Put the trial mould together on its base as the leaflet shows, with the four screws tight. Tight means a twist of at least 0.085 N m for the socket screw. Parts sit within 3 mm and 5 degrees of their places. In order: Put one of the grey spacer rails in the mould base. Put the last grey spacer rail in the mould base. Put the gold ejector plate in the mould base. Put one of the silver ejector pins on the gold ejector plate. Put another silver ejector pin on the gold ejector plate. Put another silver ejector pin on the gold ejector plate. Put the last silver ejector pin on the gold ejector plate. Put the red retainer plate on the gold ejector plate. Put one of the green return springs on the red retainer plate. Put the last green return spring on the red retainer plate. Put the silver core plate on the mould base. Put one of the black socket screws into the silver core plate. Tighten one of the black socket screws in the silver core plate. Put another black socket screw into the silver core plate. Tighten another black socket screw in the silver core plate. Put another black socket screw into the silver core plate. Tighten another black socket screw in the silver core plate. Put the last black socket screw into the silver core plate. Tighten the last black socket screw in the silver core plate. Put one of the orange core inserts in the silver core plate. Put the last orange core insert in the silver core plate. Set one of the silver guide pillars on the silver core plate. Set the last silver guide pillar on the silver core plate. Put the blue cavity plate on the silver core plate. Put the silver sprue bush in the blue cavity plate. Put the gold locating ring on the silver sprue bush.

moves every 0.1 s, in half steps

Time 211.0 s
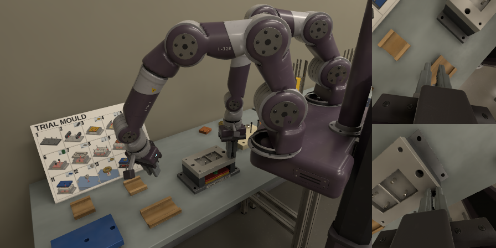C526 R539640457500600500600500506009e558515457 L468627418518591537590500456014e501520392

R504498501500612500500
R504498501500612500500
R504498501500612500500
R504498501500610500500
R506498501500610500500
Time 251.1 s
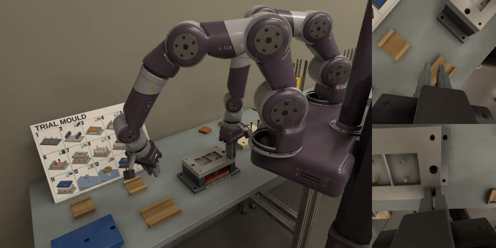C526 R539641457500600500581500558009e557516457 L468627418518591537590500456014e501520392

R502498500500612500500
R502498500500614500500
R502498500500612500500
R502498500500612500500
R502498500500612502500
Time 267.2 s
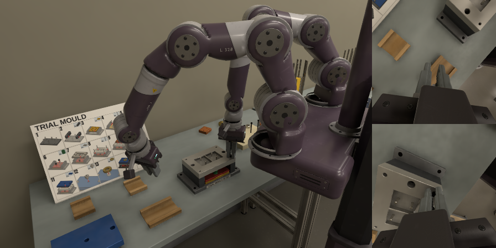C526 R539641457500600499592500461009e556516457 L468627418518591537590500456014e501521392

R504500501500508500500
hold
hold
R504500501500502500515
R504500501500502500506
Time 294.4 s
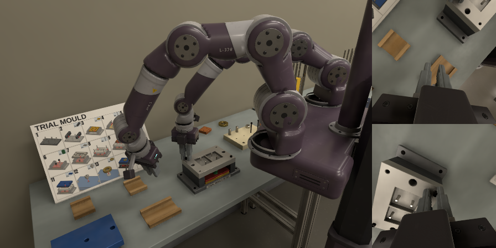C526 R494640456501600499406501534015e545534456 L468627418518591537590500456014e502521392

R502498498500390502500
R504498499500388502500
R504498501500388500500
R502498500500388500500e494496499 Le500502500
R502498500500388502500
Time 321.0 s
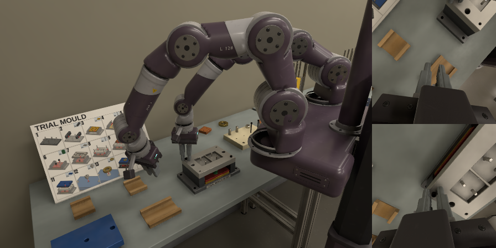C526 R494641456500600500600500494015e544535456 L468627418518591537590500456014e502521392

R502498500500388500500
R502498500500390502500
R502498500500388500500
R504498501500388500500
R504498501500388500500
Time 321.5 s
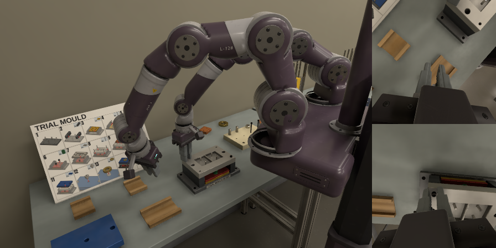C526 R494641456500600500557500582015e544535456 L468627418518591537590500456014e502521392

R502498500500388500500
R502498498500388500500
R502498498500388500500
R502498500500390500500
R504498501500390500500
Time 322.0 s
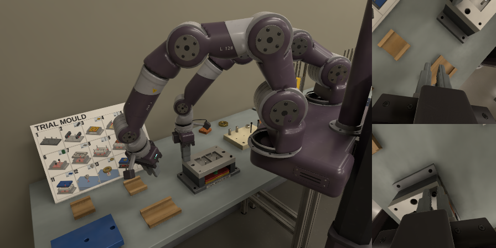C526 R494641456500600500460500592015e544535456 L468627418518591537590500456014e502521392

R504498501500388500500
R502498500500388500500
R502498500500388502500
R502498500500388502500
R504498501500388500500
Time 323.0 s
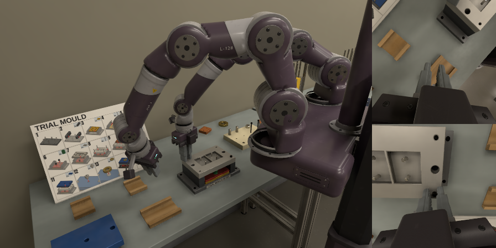C526 R494641456501600500437500423015e544535456 L468627418518591537590500456014e502521392

R502498500500396502500
R502498500500434502500
hold
hold
hold
R502498500500500500485
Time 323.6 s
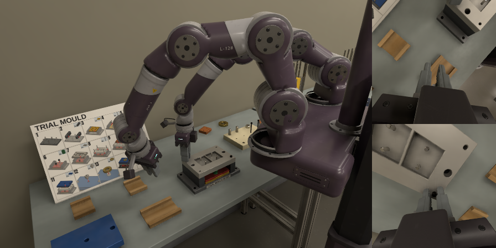C526 R494641456500600500471500404015e544535456 L468627418518591537590500456014e502521392

hold
hold
hold
R502498500500524500500
R502498500500566500500
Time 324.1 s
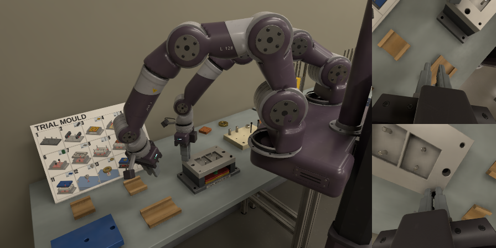C526 R494641456500600500459500409009e544535456 L468627418518591537590500456014e502521392

R502498500500596500500
R502498500500606500500
R504498501500608500500
R504498501500606500500
R504498501500606500500
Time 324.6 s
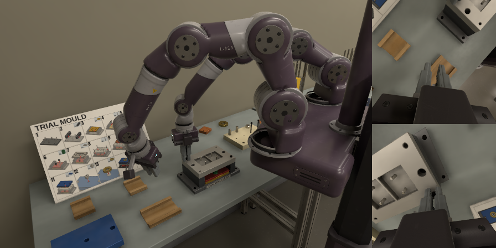C526 R494641456500600499402500482009e544535456 L468627418518591537590500456014e502521392

R504498501500608500500
R504498501500608498500
R504498501500606498500
R504498501500606500500
R504498501500608500500
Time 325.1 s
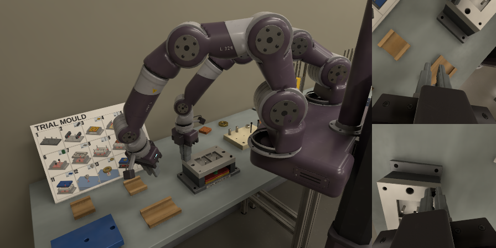C526 R494641456500600500430500571009e544535456 L468627418518591537590500456014e502521392

R504498501500610500500
R504498501500608500500
R504498501500608500500
R502498500500608500500
R502498500500608500500
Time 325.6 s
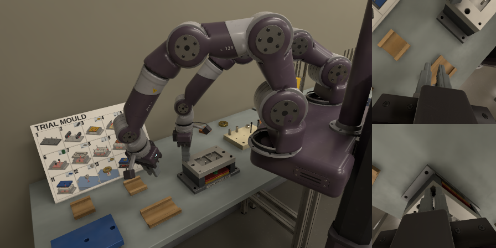C526 R494641456500600500511500599009e544535456 L468627418518591537590500456014e502521392

R502498500500610500500
R502498500500610500500
R502498500500608500500
R502498500500608500500
R504498501500610502500
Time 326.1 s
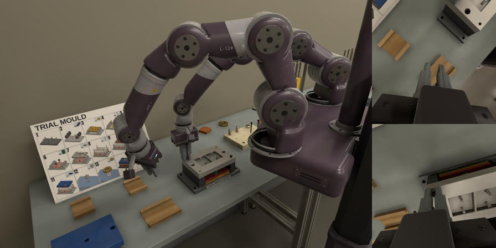C526 R494641456501600500593499536009e544536456 L468627418518591537590500456014e502521392

R504498501500608502500
R504498501500608500500
R504498501500610500500
R504498499500608500500
R504498499500606500500
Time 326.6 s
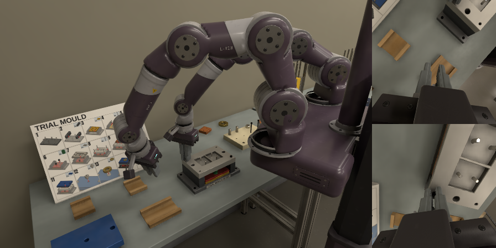C526 R494641456500600500582500442009e544535456 L468627418518591537590500456014e502521392

R504498499500608500500
R504498501500590500500
R502498500500560500500
R502498498500534500500
R502498498500520500500
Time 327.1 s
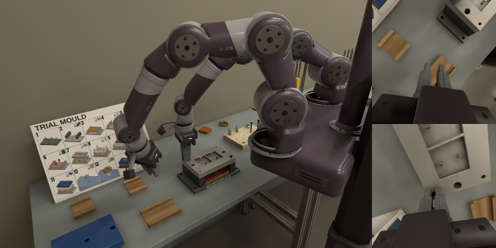C526 R494641456500600500536500407009e544535456 L468627418518591537590500456014e502521392

R502498500500512500500
R502498500500510500500
R502498500500510500500
R502498500500508500500
R502498500500506502500
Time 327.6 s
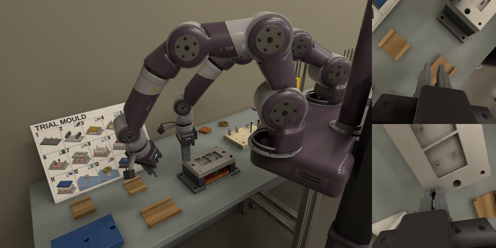C526 R494641456500600500528500404009e544535456 L468627418518591537590500456014e502521392

hold
R502498500500502500500
hold
hold
R502498500500500500514
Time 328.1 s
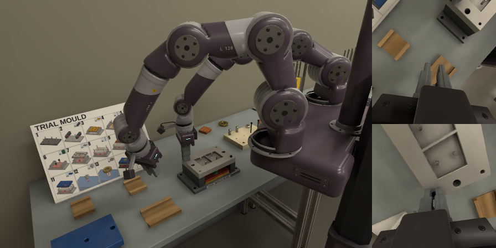C526 R494641456500600500527500404009e544535456 L468627418518591537590500456014e502521392

R502498500500500500506
hold
hold
R504498499500476502500
R504498499500432502500
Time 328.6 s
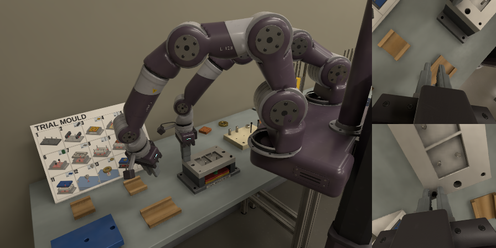C526 R494641456500600500539500408015e544535456 L468627418518591537590500456014e502521392

R504498499500400500500
R504498501500390500500
R502498500500388500500
R502498500500388500500
R502498500500388500500
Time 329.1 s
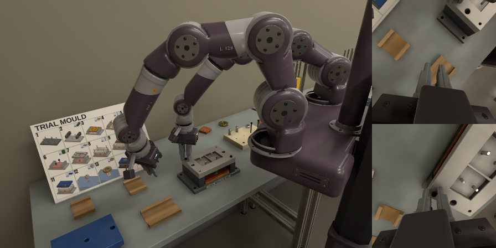C526 R494641456500600500596500473015e544535455 L468627418518591537590500456014e502521392

R504498501500388502500
R504498501500388502500
R504498501500388500500
R504498501500388498500
R502498500500388500500
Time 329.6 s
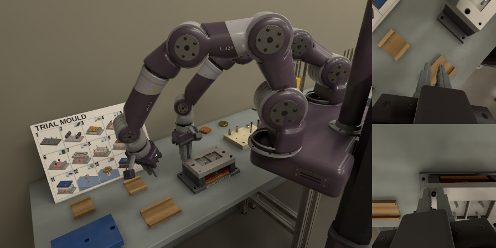C526 R494641456500600500566500575015e544535456 L468627418518591537590500456014e502521392

R502498500500388500500
R502498500500388500500
R502498498500388500500
R502498498500388500500
R504498501500390500500
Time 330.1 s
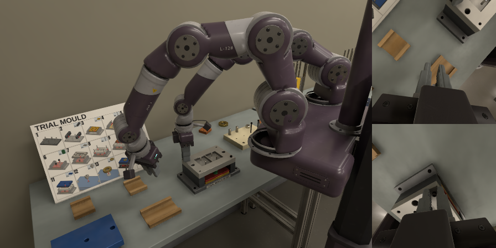C526 R494641456500600500470500595015e544535455 L468627418518591537590500456014e502521392

R502500500500388500500
R502500500500388502500
R502498498500390502500
R502498500500390500500
R502500500500388500500
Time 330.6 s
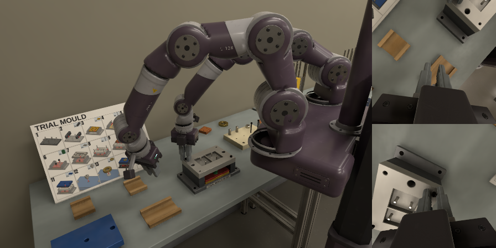C526 R494641456500600500403500524015e544535456 L468627418518591537590500456014e502521392

R502500500500388500500
R504498501500388500500
R504498501500388502500
R504500501500388502500
R504500501500390502500
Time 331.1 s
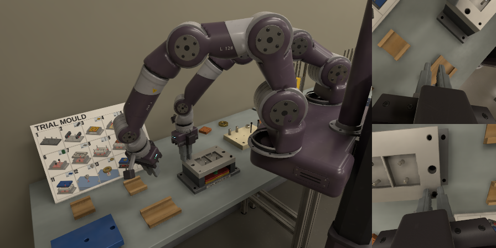C526 R494641456500600500422500437015e544535456 L468627418518591537590500456014e502521392

R502500500500390500500
R502500500500412500500
R502500500500454500500
hold
hold
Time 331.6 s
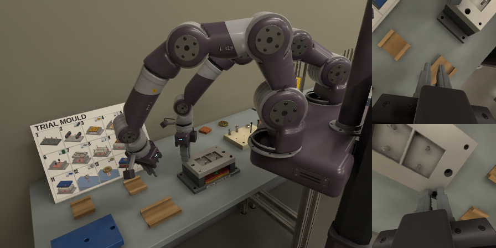C526 R494641456500600500472500404015e544536456 L468627418518591537590500456014e502521392

R502500498500502500485
Re494494499 Le491494503
hold
hold
R504500501500508502500
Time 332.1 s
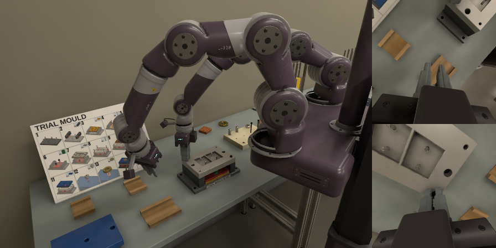C526 R494641456500600500472500404008e544535456 L468627418518591537590500456014e501520392

R504500501500542502500
R504498501500578500500
R502498498500598498500
R502498498500602500500
R502498498500600500500
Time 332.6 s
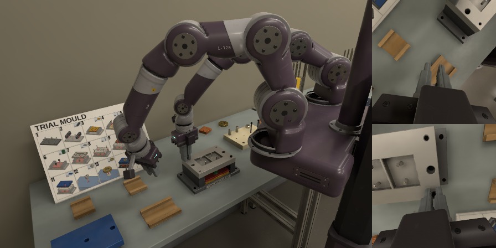C526 R494641456500600500414500448009e544535455 L468627418518591537590500456014e501520392

R502498498500598500500
R502498500500598500500
R502498500500600500500
R502498500500602500500
R504498501500600500500
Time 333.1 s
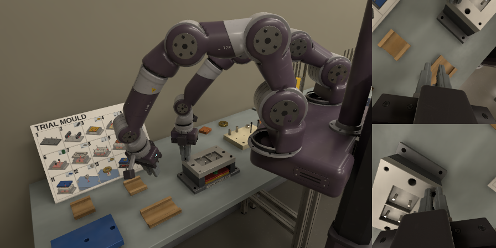C526 R494641456500600500406500535009e544535455 L468627418518591537590500456014e501520392

R504498501500600500500
R504498501500600500500
R504498501500598500500
R504498501500598500500
R504498501500600500500
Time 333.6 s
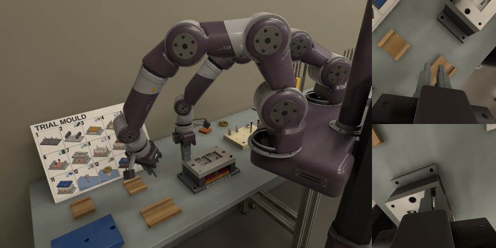C526 R494641456500600500469500595009e544535456 L468627418518591537590500456014e501520392

R502498498500596500500
R502498498500572500500
R502498500500542500500
R502498500500522500500
R502498498500514502500
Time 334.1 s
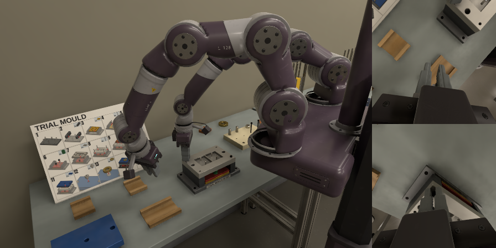C526 R494641456501600500517500599008e544535455 L468627418518591537590500456014e501520392

R504498499500512502500
R504498499500510500500
R502498498500508500500
R502498500500506500500
R502498500498504500500
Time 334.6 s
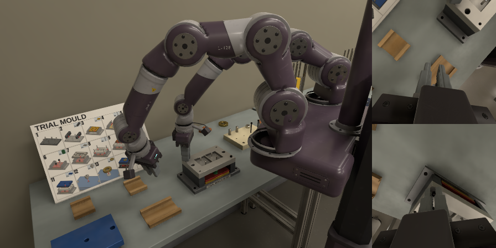C526 R494641456500600500524500597008e544535455 L468627418518591537590500456014e501520392

hold
hold
R502498500502542500500
R502498500502582500500
R502498500500598502500
